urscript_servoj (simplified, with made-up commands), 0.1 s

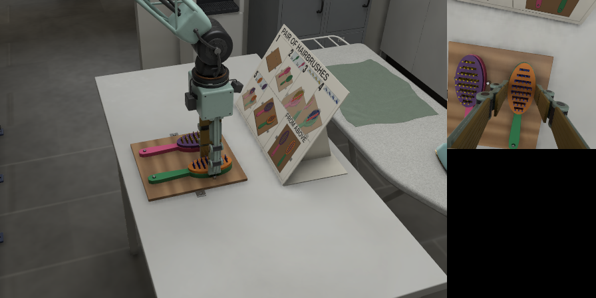R joints 0 48 88 0 44 -1, 900 1 931, -1 0 -100, 1 -100 0, 60. Torso joints 153. Base. Camera 577 -1039 1779, 26 76 -60, 95 -32 1
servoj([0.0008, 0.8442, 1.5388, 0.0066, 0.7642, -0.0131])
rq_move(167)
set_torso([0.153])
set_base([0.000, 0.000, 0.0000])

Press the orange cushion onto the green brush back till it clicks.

servoj([0.0013, 0.8457, 1.5384, 0.0083, 0.7633, -0.0146])
rq_move(181)
set_base([0.000, 0.000, -0.0002])
